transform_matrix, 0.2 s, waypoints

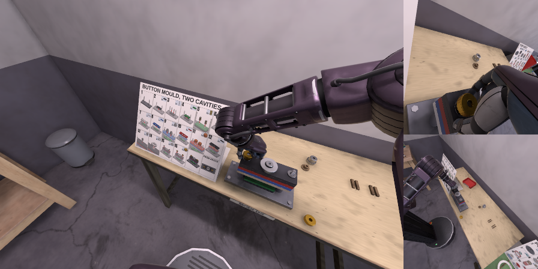R 461 19 151, 0 0 -100, 63 -78 0, 27, tips 12 12 104, 13 66 106, 5 36 62, -8 34 55, -18 33 50. Base. Camera 124 34 561, 63 29 -72, 43 -90 0
matrix: 0.776 0.631 0.002 0.461 0.631 -0.776 0.004 0.019 0.004 -0.002 -1.000 0.151; gripper: 0.027; thumb: 0.012 0.012 0.104; index: 0.013 0.066 0.106; middle: 0.005 0.036 0.062; ring: -0.008 0.034 0.055; little: -0.018 0.033 0.050
base: 0.000 0.000 0.000

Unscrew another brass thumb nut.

matrix: 0.782 0.623 0.001 0.460 0.623 -0.782 0.001 0.018 0.001 0.000 -1.000 0.150; gripper: 0.026; thumb: 0.013 0.013 0.104; index: 0.013 0.065 0.106; middle: 0.005 0.036 0.061; little: -0.017 0.033 0.050
